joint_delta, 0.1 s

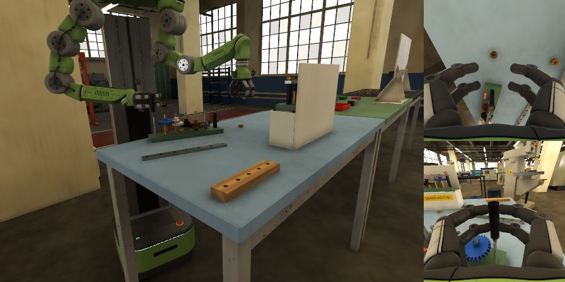R joints -67 -45 17 110 66 66 -8, 379 -34 1026, 98 18 0, 18 -98 0, 12, tips 19 -15 130, 18 13 130, -18 14 130, -18 -14 130. L joints 33 -29 84 56 122 145 -87, 394 404 1004, 0 0 -100, 100 7 0, 50, tips 18 33 132, 18 -33 132, -18 -32 132, -18 33 131. Torso joints 806. Base. Camera 1320 -308 1118, -83 48 -27, 51 86 -3

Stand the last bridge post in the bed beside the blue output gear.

R499502498496498501504488t500505498i500492496m500492496r500507497 L500500500500500500500501t500500500i500500500m500500500r500500500 B500500500
